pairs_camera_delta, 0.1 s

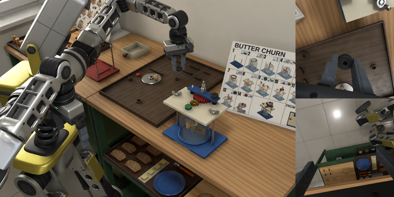R -212 100 989, 7 81 58, -71 -37 60, 110. L 128 -128 1449, 7 81 58, -97 18 -14, 24. Base. Camera 970, -7 -81 -58

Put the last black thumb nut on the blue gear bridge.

R: position x=+0 y=+1 z=+0 rotation rx=+0.1 ry=+0.0 rz=+0.0 | L: position x=+16 y=+6 z=-39 rotation rx=+0.2 ry=+2.9 rz=+2.1 grip=-6 | base forward=+0 left=+0 turn_left=+0.0
